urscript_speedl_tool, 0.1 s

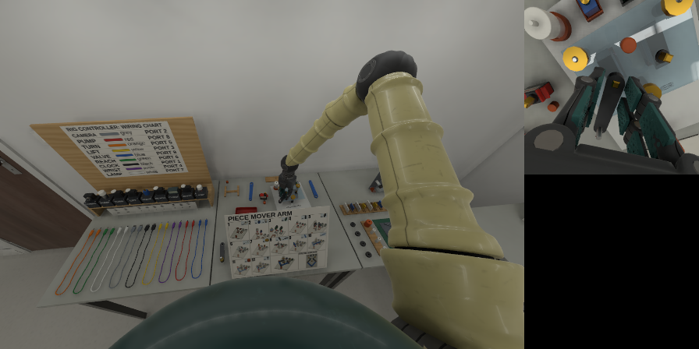R 132 783 628, 0 100 0, 82 0 -57, 28. Base. Head -5 45. Camera 852, 0 71 71, 100 0 0

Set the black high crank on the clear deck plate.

speedl(in_tool([-0.001, -0.005, -0.026, 0.00, 0.00, 0.00]), a=5)
rq_move(191)
set_base([0.000, 0.000, 0.00])
set_head([0.00, 0.00])
